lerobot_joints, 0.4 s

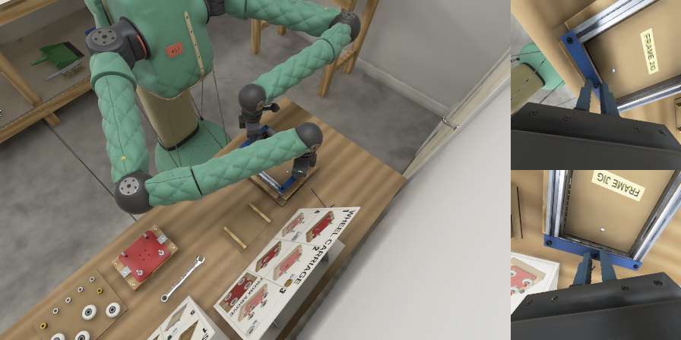R joints 85 33 -82 98 85 -95 -145, 798 -67 70, 0 0 -100, -51 86 0, 16. L joints 90 25 -89 120 -91 91 145, 577 -65 69, 0 0 -100, 76 -65 0, 16. Torso joints 590. Base. Camera 1018 -549 974, -32 37 -87, 74 67 2
{"right_j1.pos": 84.6, "right_j2.pos": 32.5, "right_j3.pos": -82.0, "right_j4.pos": 98.5, "right_j5.pos": 85.4, "right_j6.pos": -95.4, "right_j7.pos": -145.3, "right_grip.pos": 15, "left_j1.pos": 89.8, "left_j2.pos": 24.9, "left_j3.pos": -89.3, "left_j4.pos": 120.5, "left_j5.pos": -90.5, "left_j6.pos": 90.7, "left_j7.pos": 145.1, "left_grip.pos": 15, "t1.pos": 590.1, "forward.pos": 0.0, "left.pos": 0.0, "turn_left.pos": 0.0}

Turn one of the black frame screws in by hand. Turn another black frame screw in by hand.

{"right_j1.pos": 84.5, "right_j2.pos": 32.5, "right_j3.pos": -81.9, "right_j4.pos": 98.4, "right_j5.pos": 85.6, "right_j6.pos": -95.5, "right_j7.pos": -145.4, "right_grip.pos": 6, "left_j1.pos": 89.7, "left_j2.pos": 24.8, "left_j3.pos": -89.4, "left_j4.pos": 120.4, "left_j5.pos": -90.5, "left_j6.pos": 90.7, "left_j7.pos": 145.2, "left_grip.pos": 6, "t1.pos": 590.4, "forward.pos": 0.0, "left.pos": 0.0, "turn_left.pos": 0.0}
